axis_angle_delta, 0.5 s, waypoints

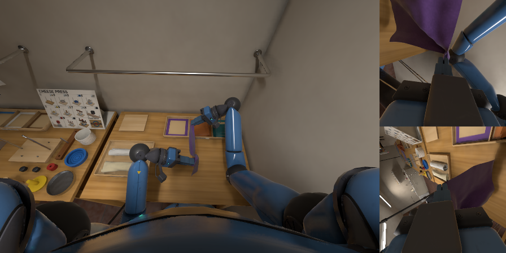R 539 -36 275, 0 81 -58, 0 -58 -81, 2. L 317 -15 274, 0 -88 -47, 0 -47 88, 2. Base. Camera 104 -2 832, 59 -2 -80, -3 -100 0

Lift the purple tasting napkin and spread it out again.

right position: 0.6 0.0 0.0; rotation: -0.38 -0.92 -0.02 0.1; gripper: 0.0
left position: -0.6 0.0 -0.2; rotation: -1.00 0.00 -0.02 1.7; gripper: 0.0
base: 0.0 0.0 0.0
